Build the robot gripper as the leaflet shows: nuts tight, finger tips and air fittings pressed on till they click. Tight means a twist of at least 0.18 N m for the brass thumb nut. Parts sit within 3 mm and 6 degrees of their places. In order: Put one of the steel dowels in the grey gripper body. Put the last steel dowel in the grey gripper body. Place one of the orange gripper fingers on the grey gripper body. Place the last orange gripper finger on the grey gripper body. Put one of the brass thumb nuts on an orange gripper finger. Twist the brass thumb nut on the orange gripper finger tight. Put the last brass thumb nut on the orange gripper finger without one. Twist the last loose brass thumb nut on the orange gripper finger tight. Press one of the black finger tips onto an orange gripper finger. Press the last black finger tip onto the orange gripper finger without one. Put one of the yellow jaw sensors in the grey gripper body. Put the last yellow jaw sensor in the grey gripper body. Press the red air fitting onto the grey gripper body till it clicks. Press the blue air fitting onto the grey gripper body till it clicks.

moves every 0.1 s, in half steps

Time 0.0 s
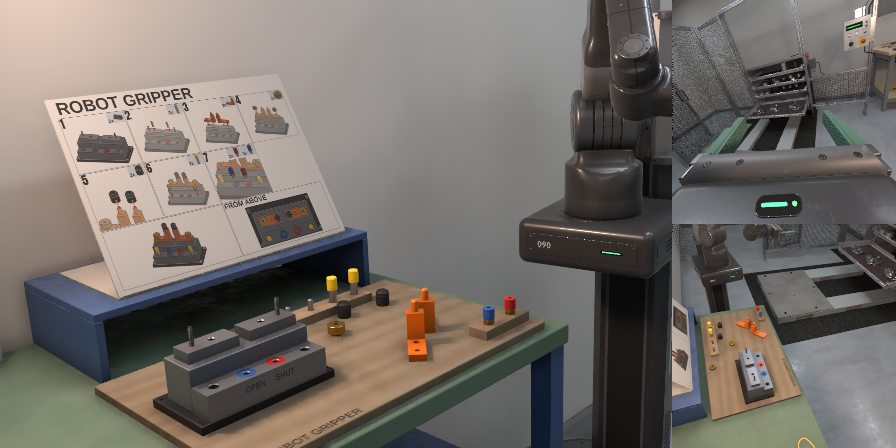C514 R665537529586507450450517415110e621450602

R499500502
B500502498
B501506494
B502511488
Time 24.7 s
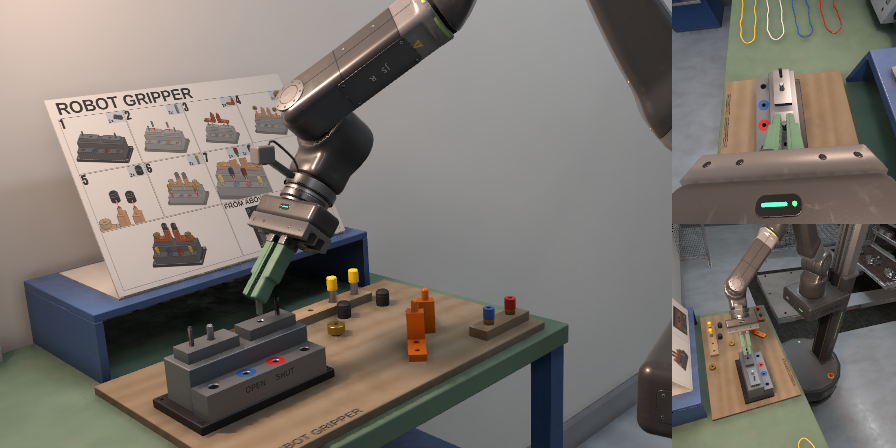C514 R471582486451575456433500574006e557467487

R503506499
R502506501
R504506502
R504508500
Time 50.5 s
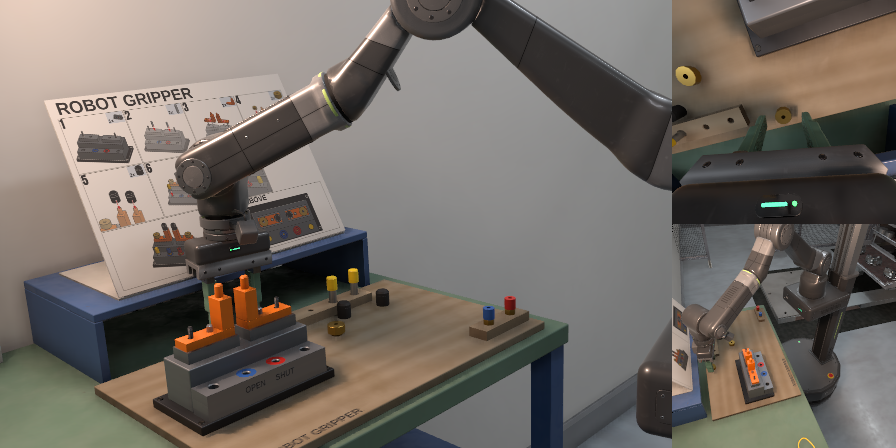C514 R459604520500600500414500448050e531495489

hold
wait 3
R504510502500498500500
R504518502
R504516502
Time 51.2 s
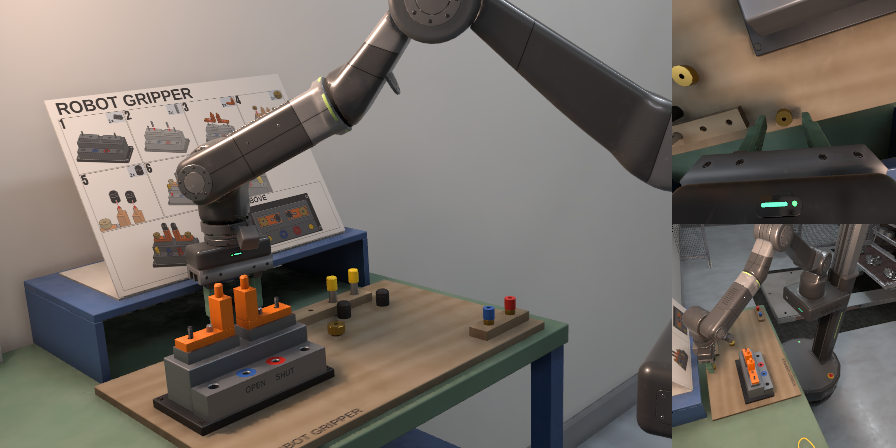C514 R459606520500600500415500448050e531496489

R502508501
hold
R503500499
R503498499500500500460
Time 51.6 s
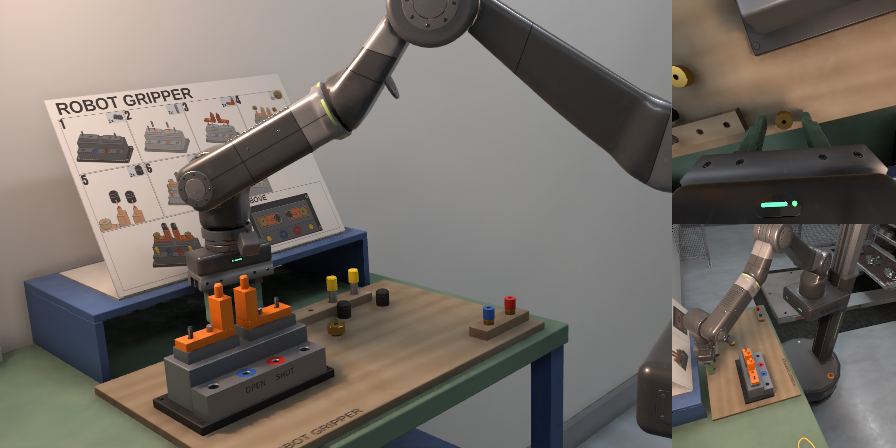C514 R460608520500600500415500448050e530497489

R502498501500500500460
R502498501500500500460
hold
R503498499499500502460
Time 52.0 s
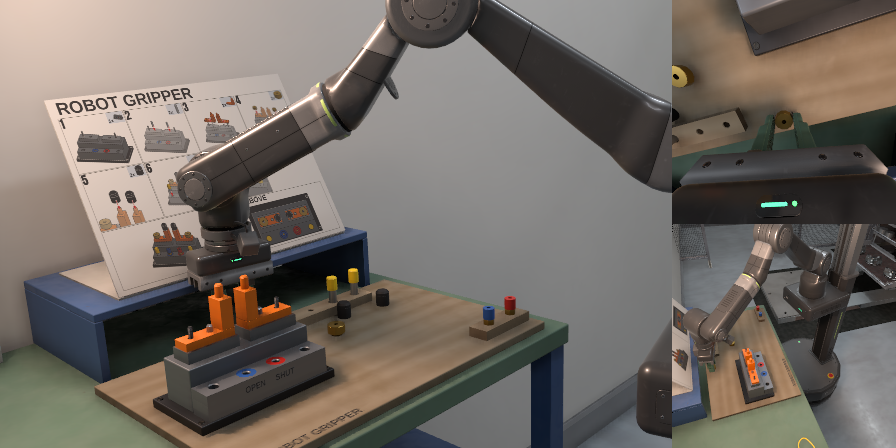C514 R459608520500600500415500448025e530497489

R502498501499500502473
hold
hold
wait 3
R503482495500494500500
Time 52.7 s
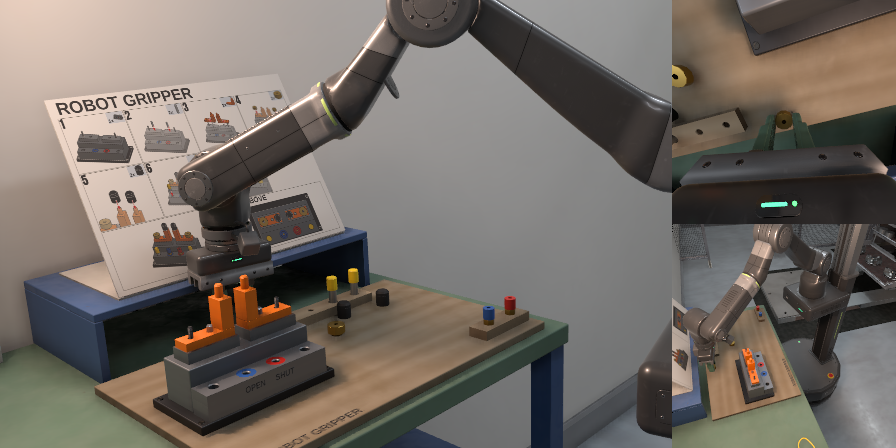C514 R459607520500600500415500447024e530497490

R502466487500488500500
R502452479502480501500
R499448470500470500500
R497446465500466500500
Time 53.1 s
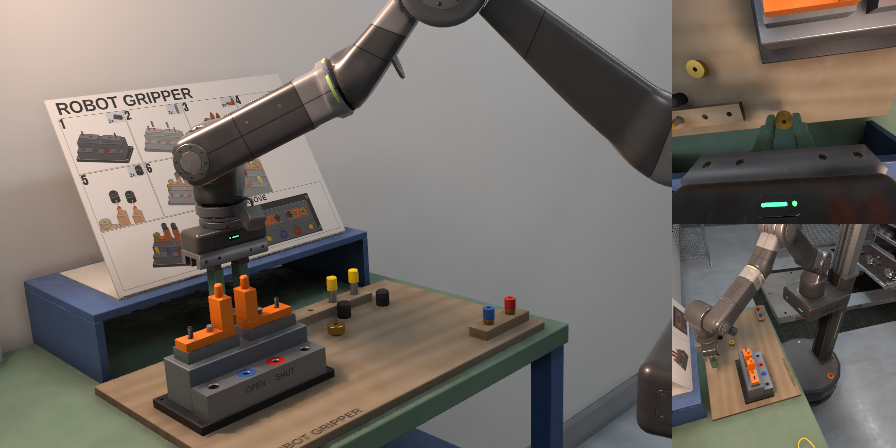C514 R459597515500600500426500433024e533492486

R498448463500464500500
R498450463500462500500
R498454463500462500500
R498458463500464500500
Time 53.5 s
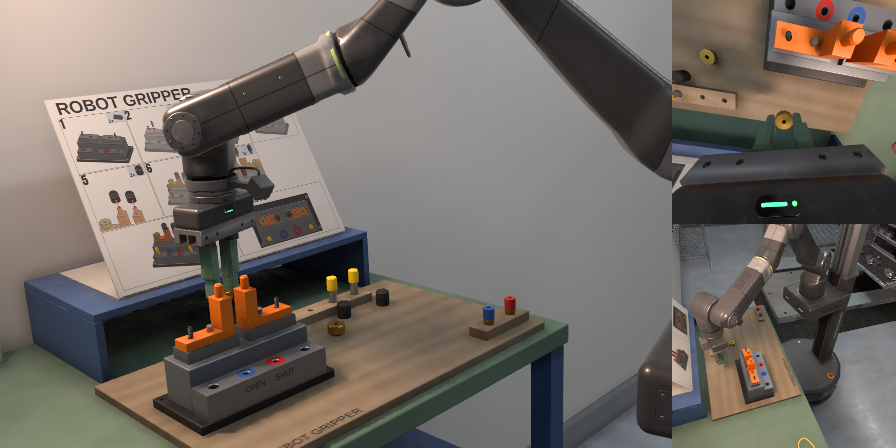C514 R458587507500600500449500414024e536486481

R499460462498464499500
R498460463500464500500
R500462464500464500500
R498462463500462500500
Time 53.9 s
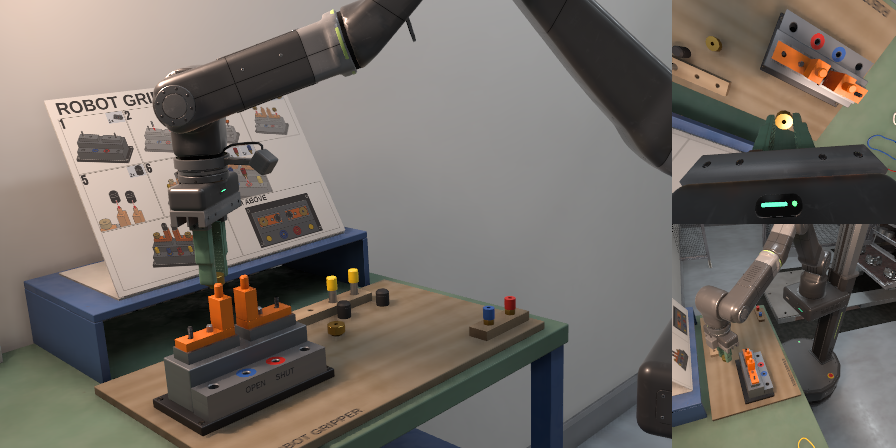C514 R457579498500600500475500403024e539483477

R498464463500462500500
R498468463500464500500
R498470463500464500500
R498472463500464500500
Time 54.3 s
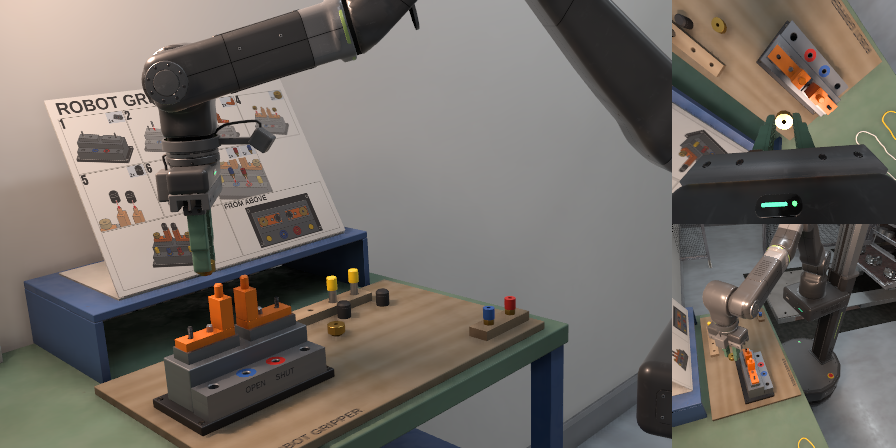C514 R456572490500600500503500400024e541481473

R498474463500464500500
R500478464498464499500
R500480464498462499500
R498484463500462500500
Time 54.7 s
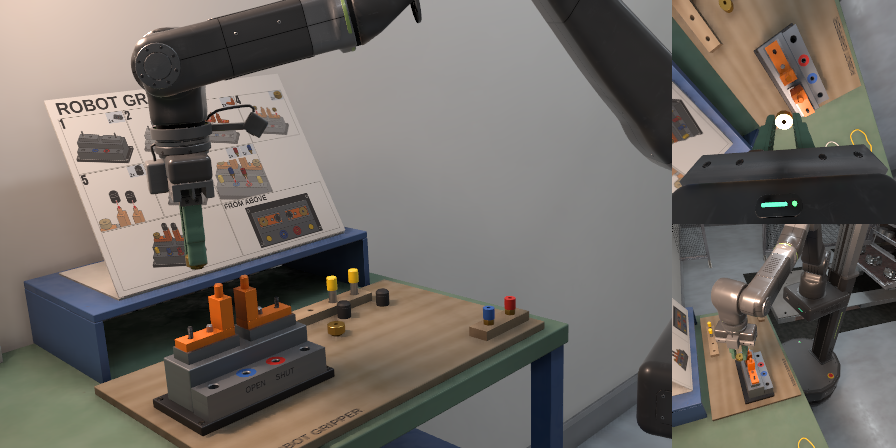C514 R455567482501600500532500405024e542480469

R498490463499464502500
R498498463499464502500
R499506466500464500500
R499520466500466500500
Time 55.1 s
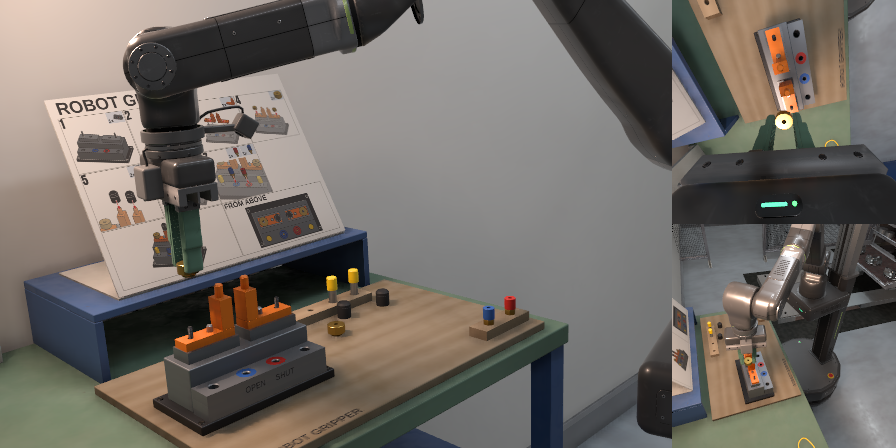C514 R454568474500600500557500418024e542480465

R499534470500472500500
R501544480500482500500
R503548490499490502500
R504534497499494502500
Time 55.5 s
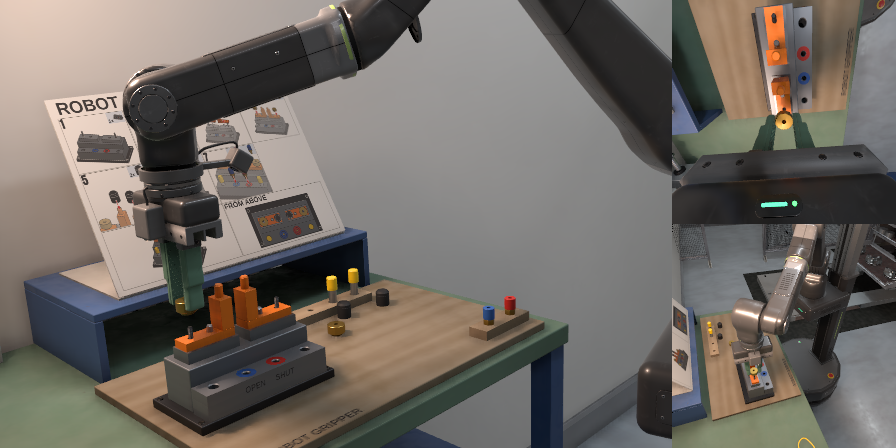C514 R453578470500600500567500425024e539483463

R503512499
R502500501
R502500501
hold
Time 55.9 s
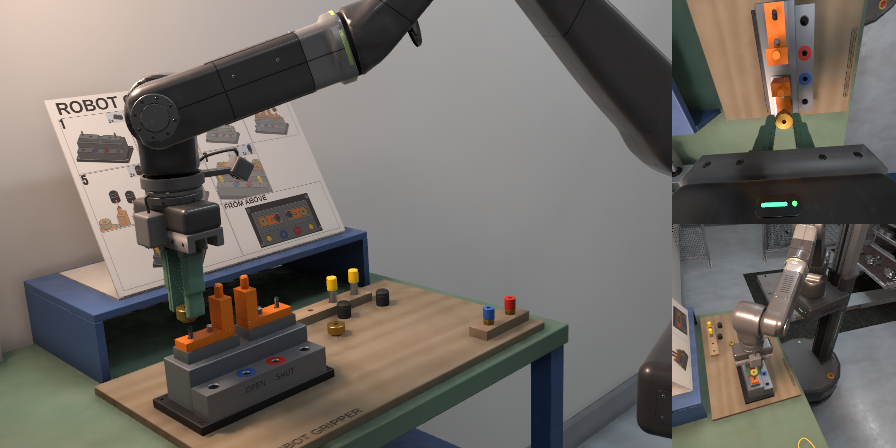C514 R453580470500600500567500426024e538484462

hold
hold
R504502502
R505506503
R504506502
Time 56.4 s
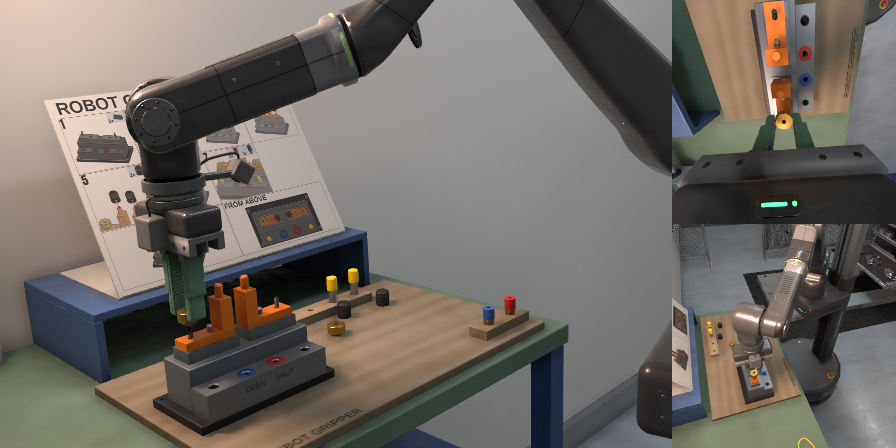C514 R453581470500600500567500426024e538484462

R504506502
R502506501
R502508501
R503508499
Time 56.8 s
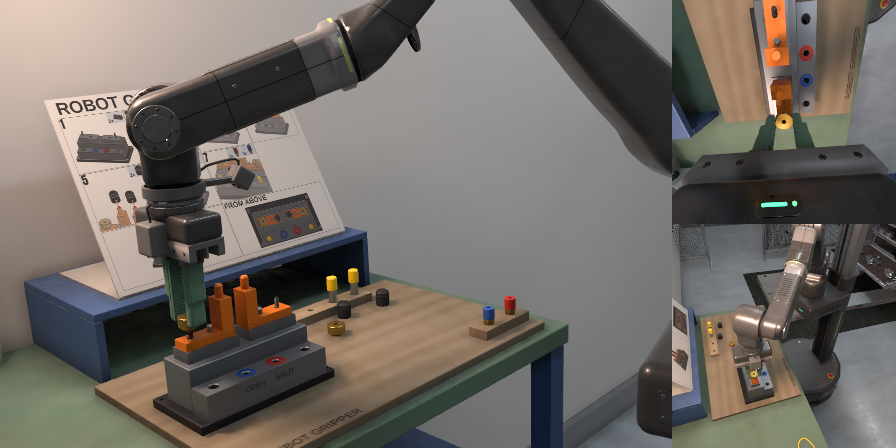C514 R453583470500600500567500426024e537485463

R504510500
R504508502
R504504502
R504502502
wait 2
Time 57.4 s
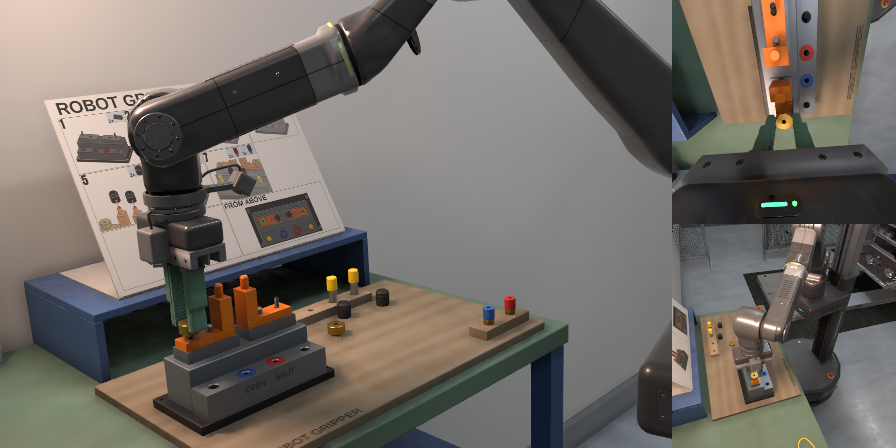C514 R453584470500600500567500426024e537485462

R502502501500544500500
R502502501500588500500
R502502501500600500500
R502502501500602500500
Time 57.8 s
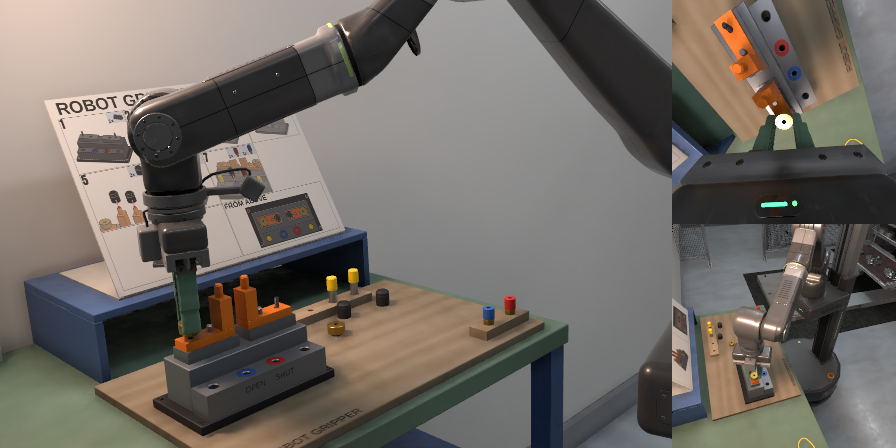C514 R453584470500600500522500402024e537486462

R502502501500602500500
R502502501500602500500
R502502501500604500500
R502502501500604500500
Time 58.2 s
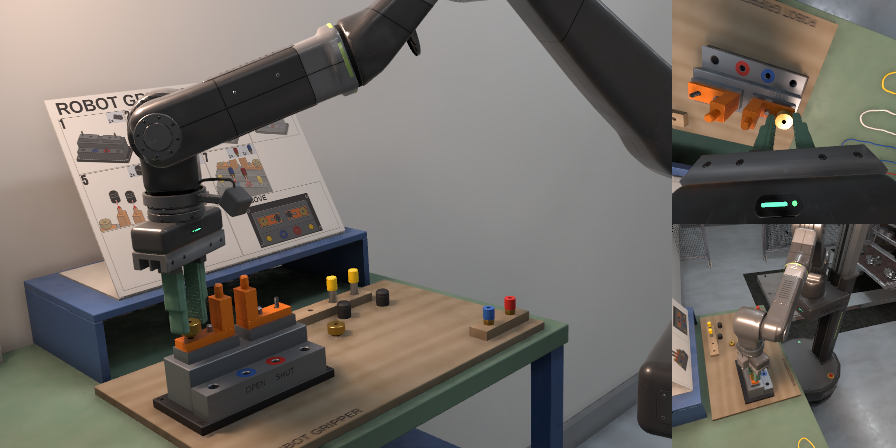C514 R453584470500600500447500415024e537486462

R502502501500602500500
R502502501500602500500
R502502501500602500500
R502502501500604500500
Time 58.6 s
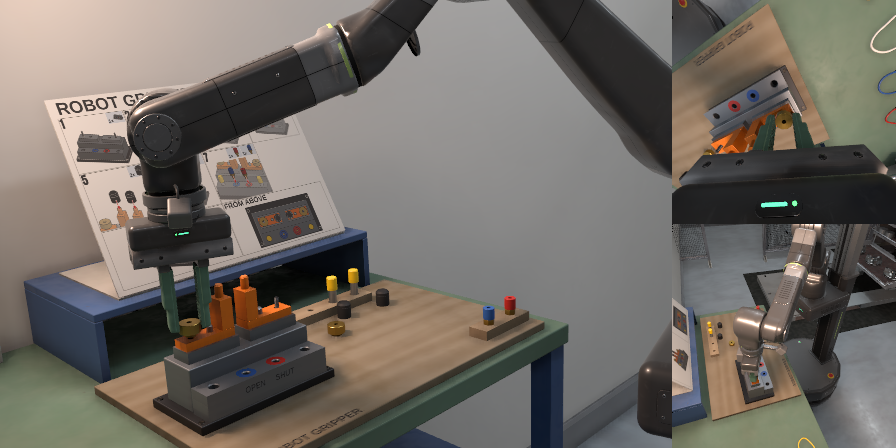C514 R453584470500600500403500477024e537486462

R502502501500604500500
R502502501500602500500
R502502501500602500500
R502502501500604500500
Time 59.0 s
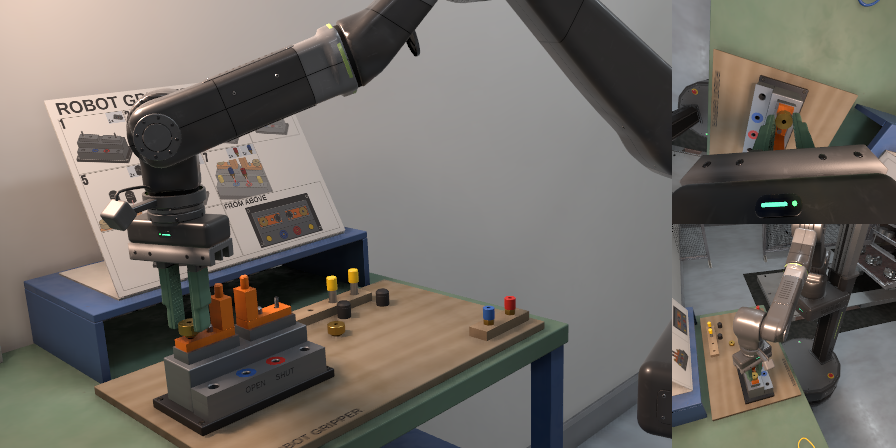C514 R453584470500600500415500552024e537486462

R502502501500604500500
R501502503500596500500
R501502503500558500500
R502502501500520500500
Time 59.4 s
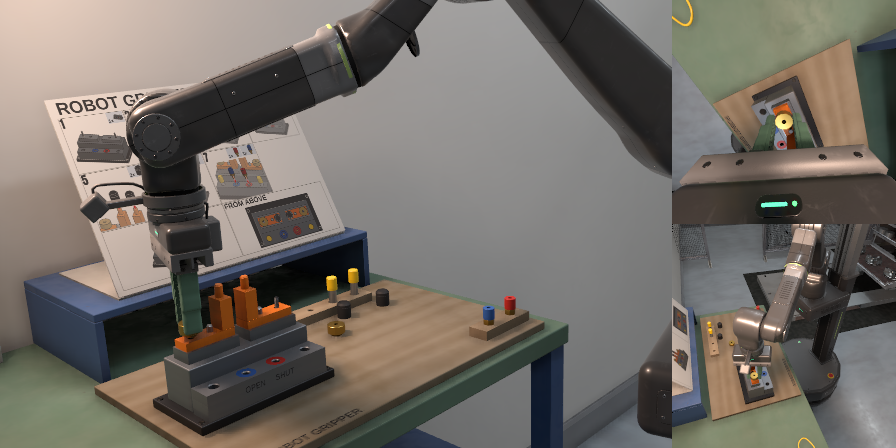C514 R453584470500600500463500593024e537486462

hold
hold
R502502501500500500514
R502502501500500500508
hold
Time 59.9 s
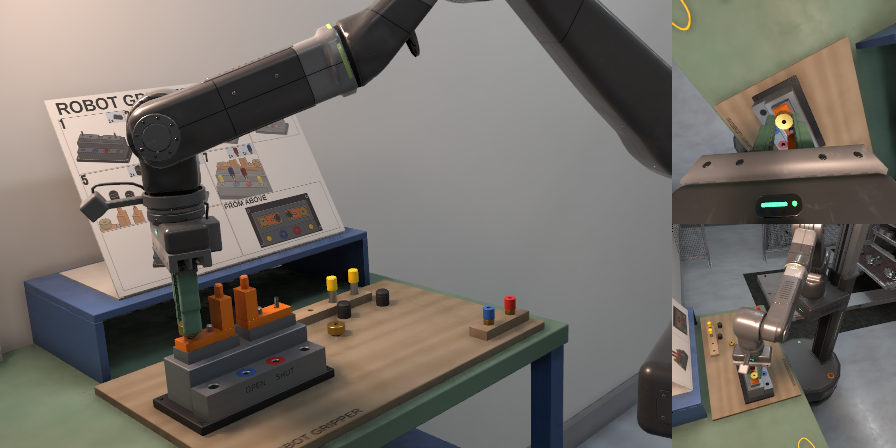C514 R453584470500600500464500593026e537486462

hold
R502498501
hold
R504498502499494502500
R504498502499456502500
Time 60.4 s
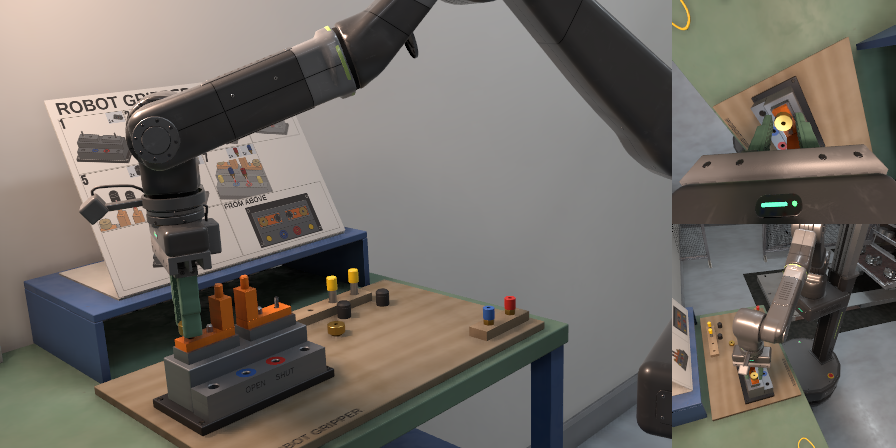C514 R453585470500600500463500593032e537486462

R504496500500414500500
R503498499500396500500
R503498499500392500500
R504498502500392500500
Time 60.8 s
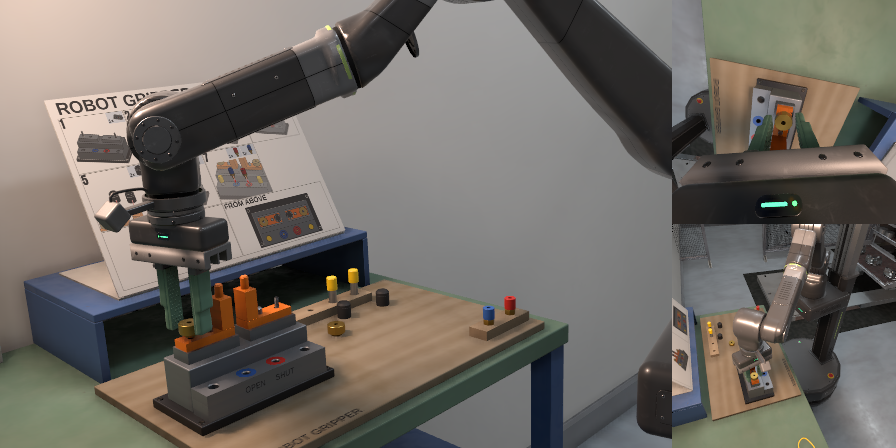C514 R453585470500600500410500544032e537486462

R504496502500394500500
R502498501500394500500
R503498499500394500500
R503498499500394500500
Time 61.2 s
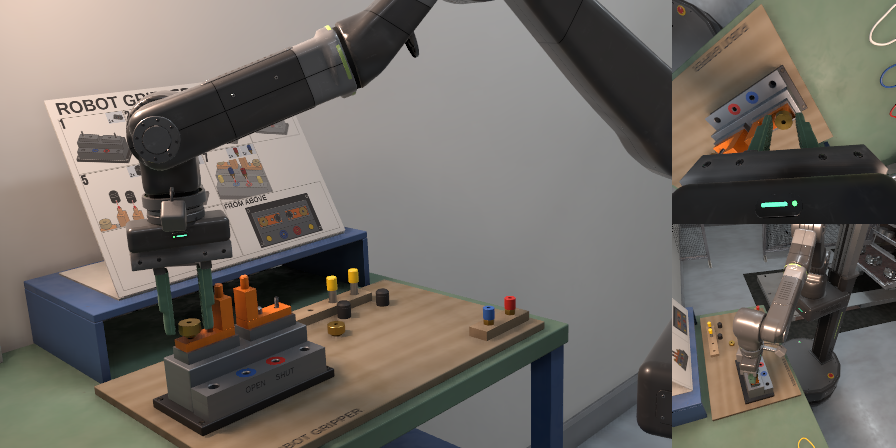C514 R453585470500600500407500464032e537486462

R504498502500392500500
R504498502500392500500
R502498501500394500500
R503496499500394500500
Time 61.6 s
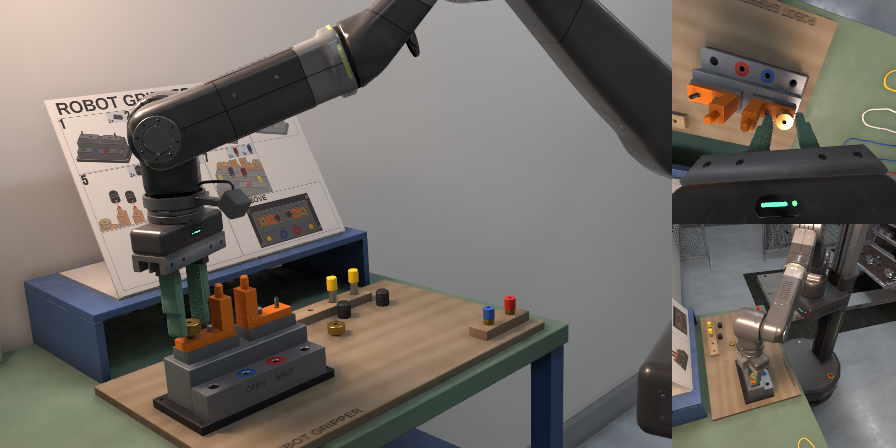C514 R453585470500600500463500407032e537486462

R503498499500392500500
R504498502500392500500
R504498502500394500500
R502496501500394500500
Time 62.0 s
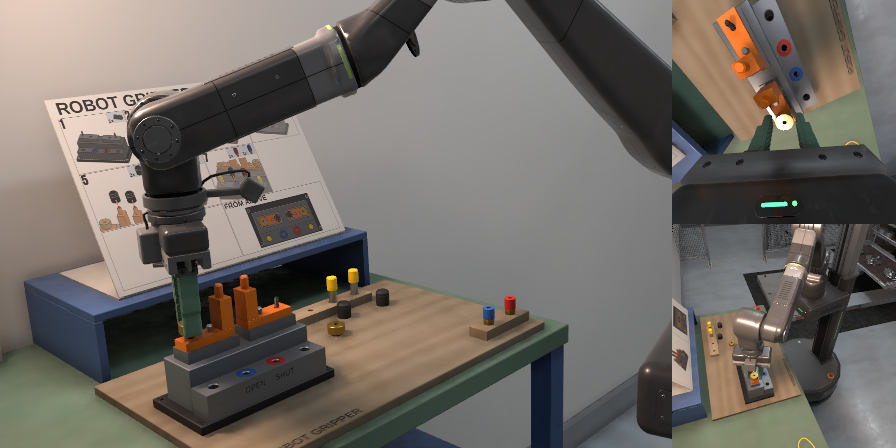C514 R453585470500600500543500410032e537486462

R503498499500394500500
R503498499500394500500
R504498502500392500500
R504498502500392500500
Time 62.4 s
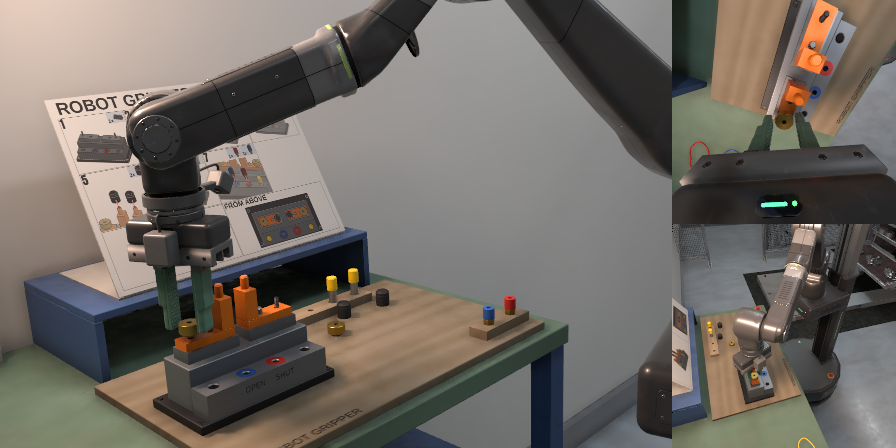C514 R453585470500600500595500470032e537486462

R502498501500394500500
R503498499500394500500
R503498499499394502500
R502496501499392502500
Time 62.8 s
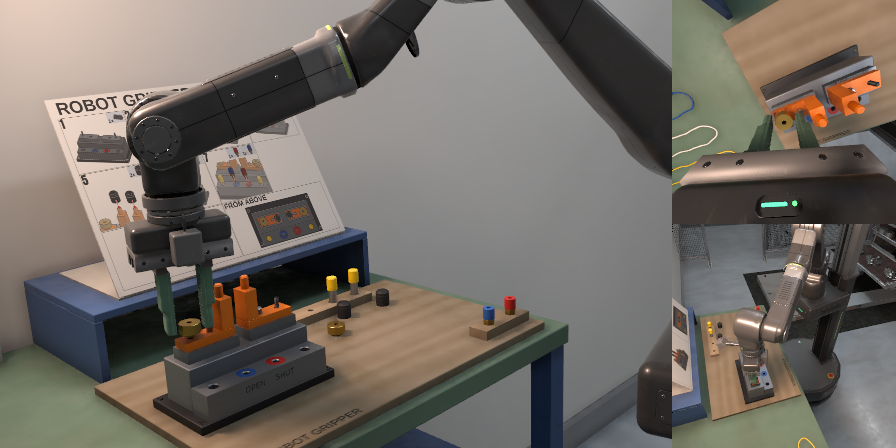C514 R453585470500600500587500549032e537486462

R504496502500392500500
R504498502500394500500
R502498501500402500500
R502498501500438500500
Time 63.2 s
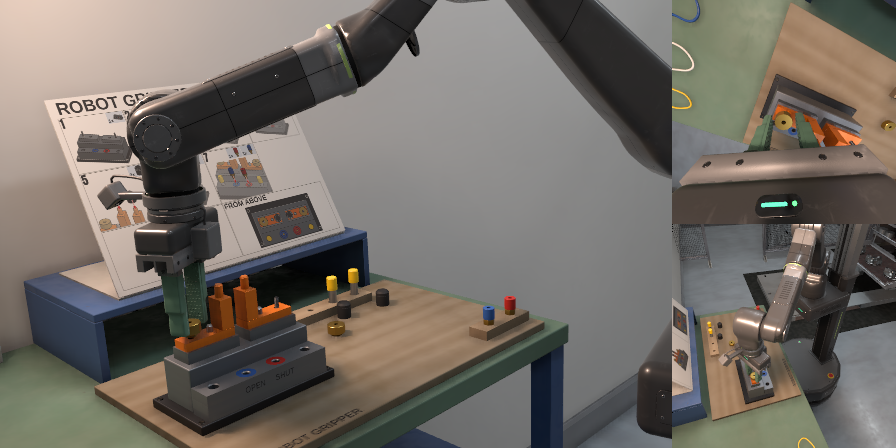C514 R453584470500600500525500597032e537486462

hold
hold
R504498500500500500468
hold
hold
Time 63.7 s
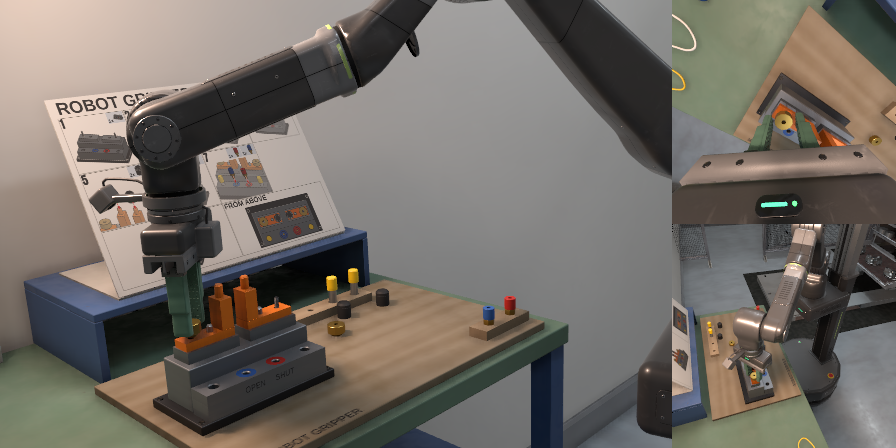C514 R453584470500600500516500599032e537486462

hold
hold
hold
R502498501499508502500
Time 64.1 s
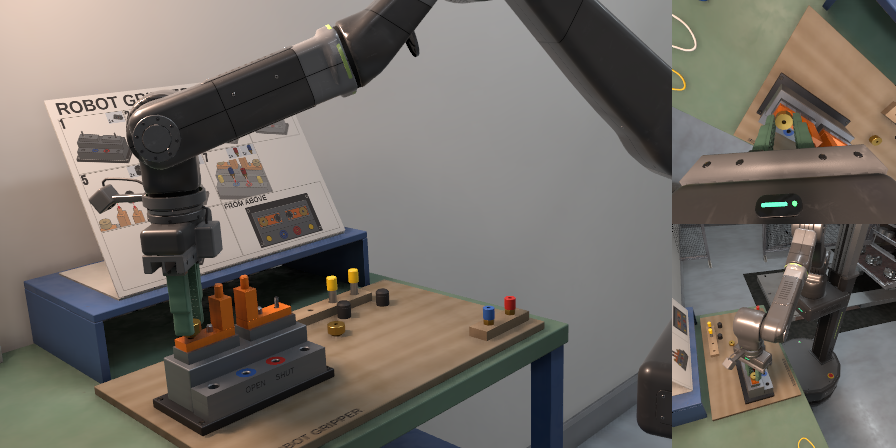C514 R453584470500600500517500599024e537486462

R502498501499546502500
R502498501500586500500
R502498501500604500500
R502498501500606500500
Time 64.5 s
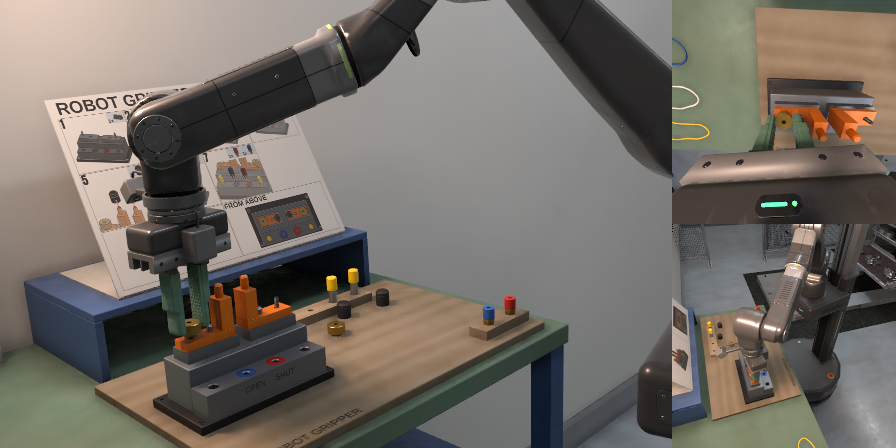C514 R453585470500600500573500569024e537486462

R502498501500606500500
R502498501500608500500
R502498501500608500500
R502498501500606500500
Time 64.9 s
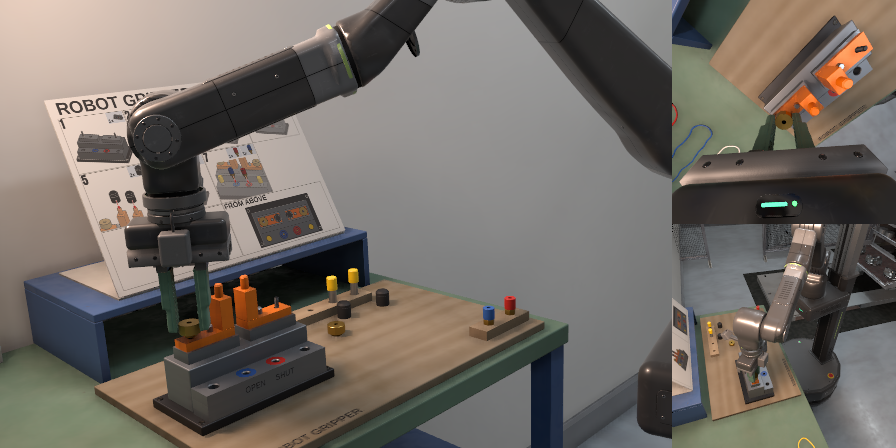C514 R453585470500600500600500494024e537486462

R502498501500606500500
R502498501500608500500
R502498501500608500500
R502498501500606500500
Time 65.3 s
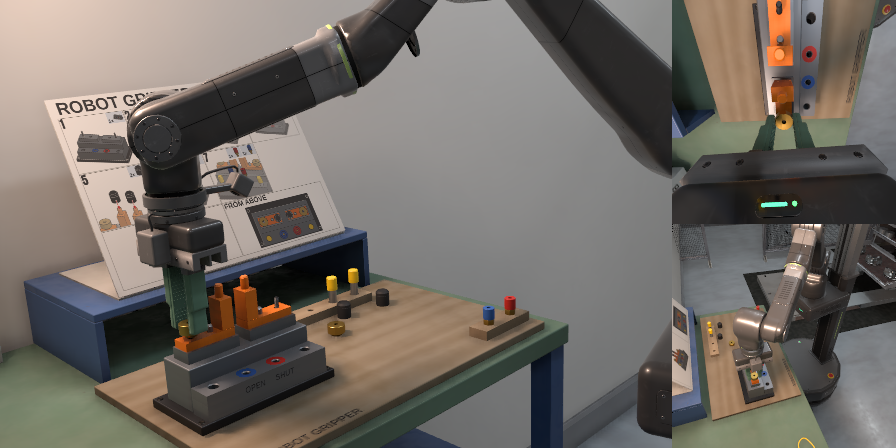C514 R453585470500600500563500422024e537486462

R502498501500606500500
R502498501500608500500
R502498501500608500500
R502498501500606500500
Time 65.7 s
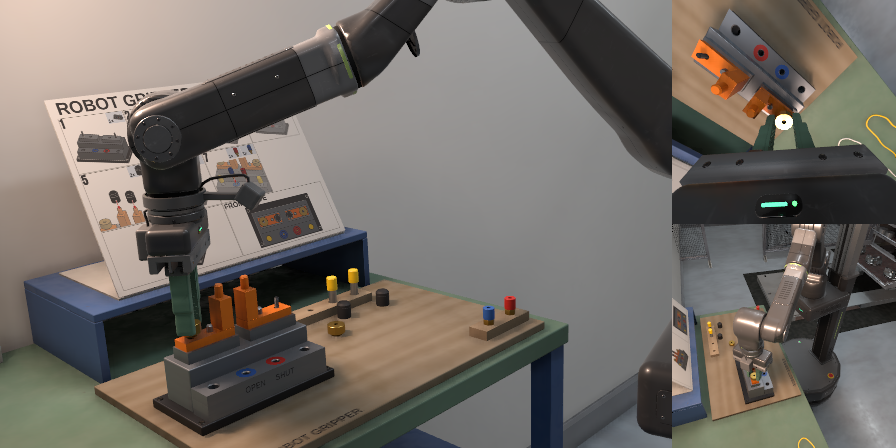C514 R453585470500600500486500401024e537486462

R502498501500606500500
R502498501500608500500
R502498501500608500500
R502498501500606500500
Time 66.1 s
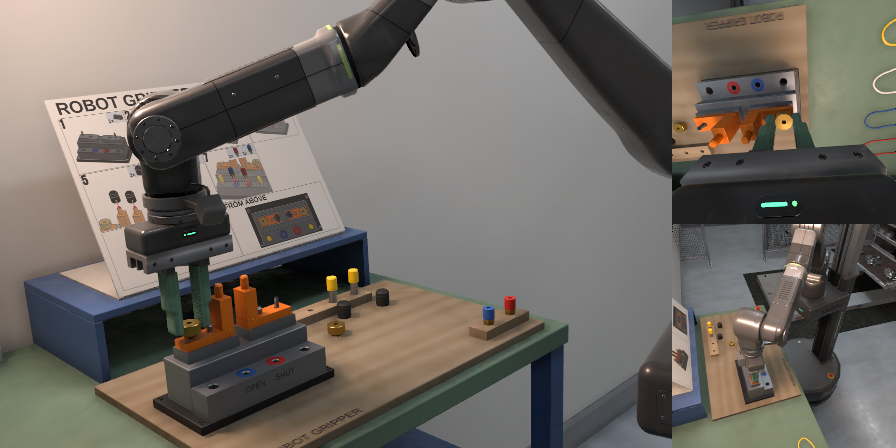C514 R453585470500600500418500443024e537486462

R502498501500606500500
R502498501500608500500
R502498501500608500500
R502498501500606500500
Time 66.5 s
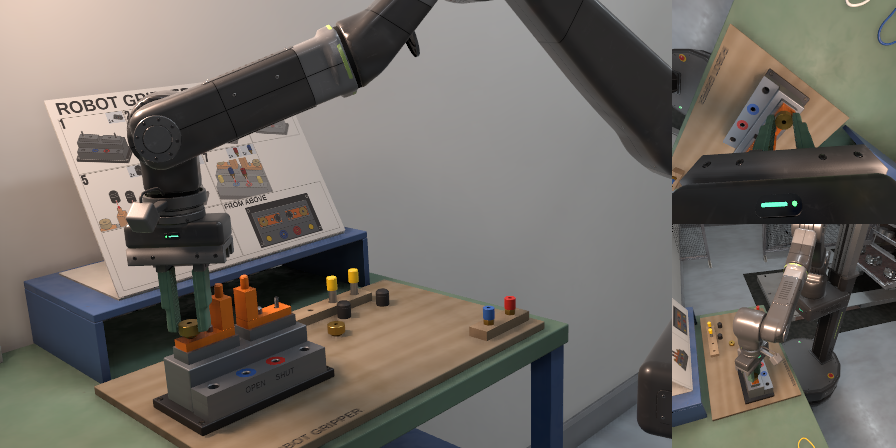C514 R453585470500600500402500521024e537486462

R502498501500606500500
R502498501500608500500
R502498501500608500500
R502498501500598500500
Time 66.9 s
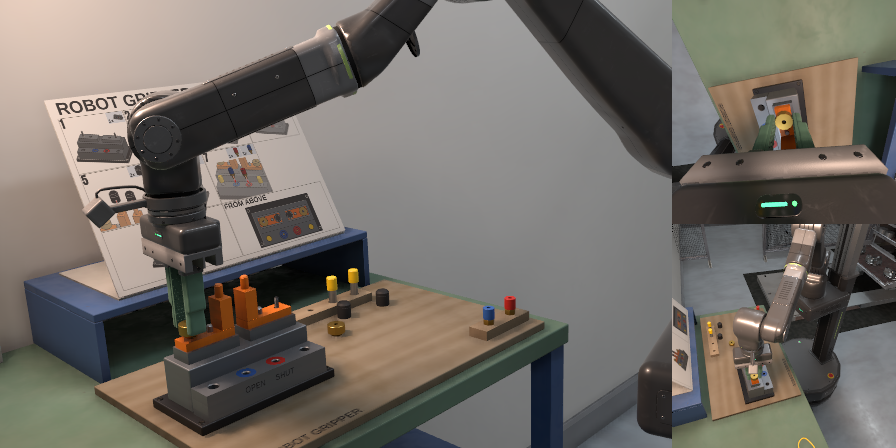C514 R453585470500600500449500586024e537486462

R502498501500560500500
R502498501500522500500
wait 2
R502498501500498500514
R502498501500498500508
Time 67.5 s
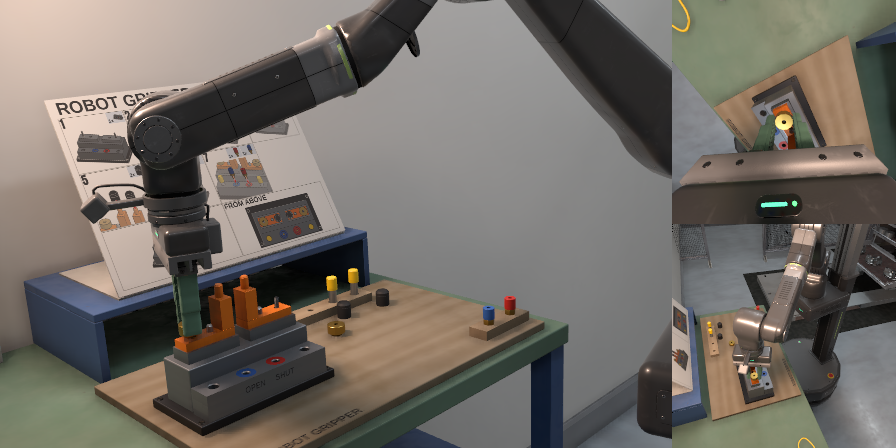C514 R453585470500600500465500594024e537486462

hold
hold
R504498502500492500500
R504496500500454500500
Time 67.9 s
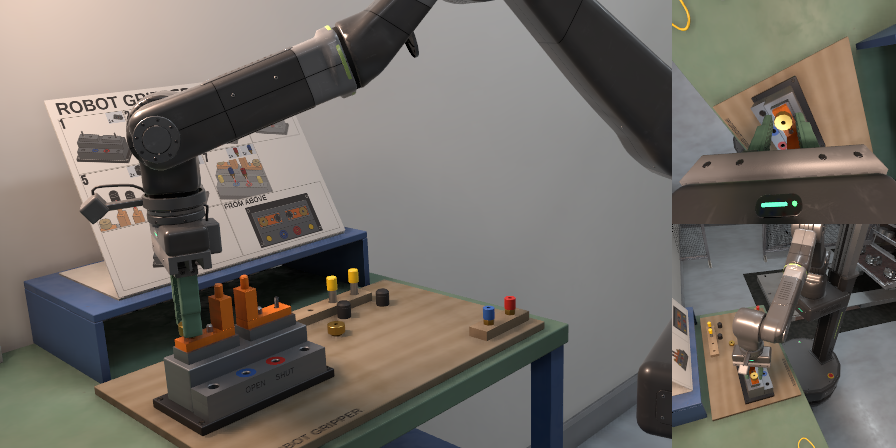C514 R453585470500600500463500593032e537486462

R503496499500414500500
R503498499500396500500
R504498502500392500500
R504498502500392500500
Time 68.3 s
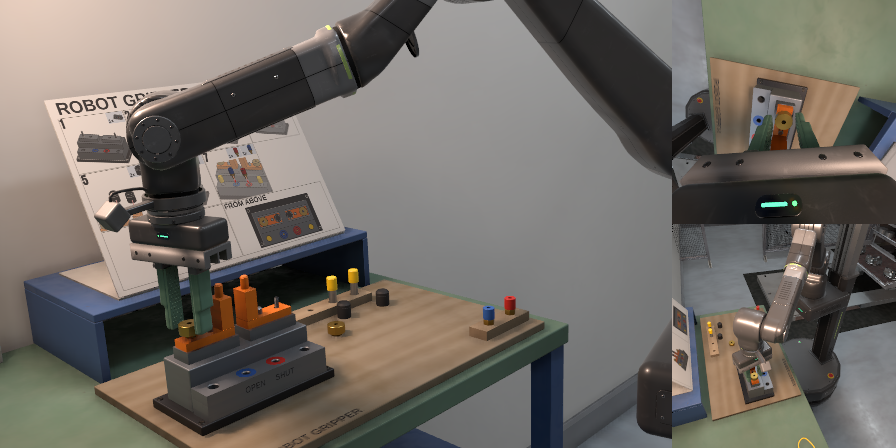C514 R453585470500600500410500544032e537486462

R502498501500394500500
R503498499500394500500
R503498499500392500500
R504498502500392500500
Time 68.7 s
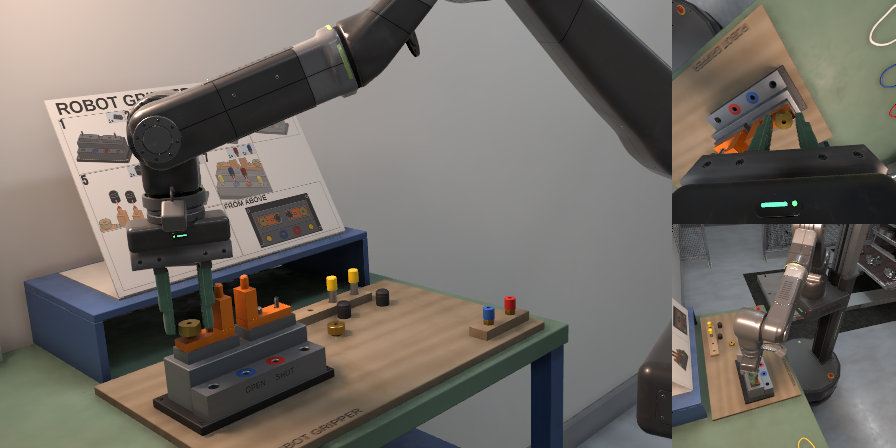C514 R453585470500600501407500464032e537486462

R504498502498394499500
R502498501498394499500
R502498501500394500500
R503498499500394500500
